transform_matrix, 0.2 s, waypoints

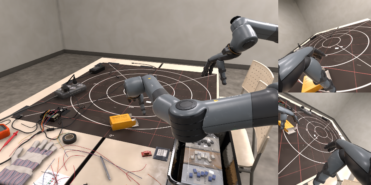R 507 88 275, 0 0 -100, 100 0 0, 96, tips 17 -13 122, 29 106 124, 6 107 125, -18 107 121. L 680 378 122, 11 -31 -95, -98 13 -16, 96, tips 17 13 122, 29 -106 123, 6 -107 125, -18 -107 121. Camera -150 796 619, 81 -41 -42, -45 -89 0
right matrix: 0.000 1.000 0.000 0.507 1.000 0.000 -0.001 0.088 -0.001 0.000 -1.000 0.275; gripper: 0.096; thumb: 0.017 -0.013 0.122; index: 0.029 0.106 0.124; middle: 0.006 0.107 0.125; ring: -0.018 0.107 0.121
left matrix: -0.170 -0.979 0.110 0.680 -0.943 0.129 -0.306 0.378 0.286 -0.156 -0.946 0.122; gripper: 0.096; thumb: 0.017 0.013 0.122; index: 0.029 -0.106 0.123; middle: 0.006 -0.107 0.125; ring: -0.018 -0.107 0.121

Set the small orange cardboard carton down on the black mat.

right matrix: -0.001 1.000 -0.001 0.506 1.000 0.001 0.000 0.089 0.000 -0.001 -1.000 0.275
left matrix: -0.153 -0.977 0.149 0.695 -0.965 0.115 -0.236 0.395 0.213 -0.180 -0.960 0.107
